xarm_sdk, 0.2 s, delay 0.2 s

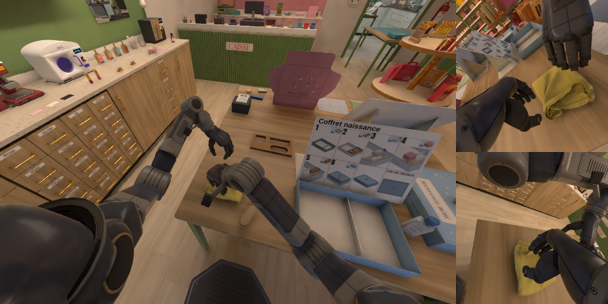R 377 127 108, 3 -2 -100, 58 81 0, 36, tips 15 22 124, 21 72 125, 4 72 125, -12 73 121, -28 74 109. L 536 167 107, -6 0 -100, 8 100 0, 36, tips 15 -21 124, 21 -72 125, 4 -72 125, -13 -73 122, -28 -74 109. Base. Head 14 48. Camera 111 21 620, 65 17 -74, 25 -97 0
right.set_servo_cartesian([376.8, 126.7, 108.2, 179.8, 1.8, 144.4])
right.set_gripper_position(316)
right.move_thumb(15.0, 21.8, 124.1)
right.move_index(20.6, 72.5, 125.3)
right.move_middle(4.1, 72.4, 125.1)
right.move_ring(-12.4, 72.6, 121.5)
right.move_little(-28.0, 74.4, 109.3)
left.set_servo_cartesian([535.7, 167.0, 107.4, -179.9, -3.3, 175.5])
left.set_gripper_position(318)
left.move_thumb(15.3, -21.2, 124.2)
left.move_index(20.9, -72.1, 125.0)
left.move_middle(4.0, -72.2, 125.1)
left.move_ring(-12.8, -73.0, 121.7)
left.move_little(-27.8, -74.4, 109.3)
base.move(0.0, 0.0, 0.0)
head.move(14.4, 47.6)

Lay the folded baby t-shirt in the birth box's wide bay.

right.set_servo_cartesian([371.8, 104.8, 107.2, 179.9, 1.1, 128.8])
right.move_thumb(15.1, 21.6, 124.2)
right.move_middle(4.1, 72.4, 125.0)
right.move_ring(-12.4, 72.6, 121.4)
right.move_little(-27.9, 74.6, 109.3)
left.set_servo_cartesian([537.2, 144.4, 108.9, -179.9, -3.4, 173.3])
left.move_thumb(15.4, -21.0, 124.2)
left.move_index(20.9, -72.2, 125.0)
left.move_middle(4.0, -72.3, 125.1)
left.move_ring(-12.8, -73.1, 121.7)
left.move_little(-27.8, -74.6, 109.3)
base.move(-0.2, -0.1, 0.0)
